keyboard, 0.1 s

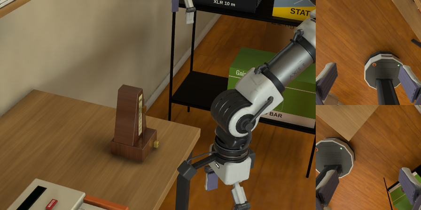R 91 642 1565, 0 100 0, -40 0 92, 94. L 149 717 782, 0 100 0, -40 0 92, 96. Camera 1766, 1 53 85, 100 -2 0

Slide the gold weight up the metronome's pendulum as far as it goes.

R> a3 f7 s12 e2 j1 x40
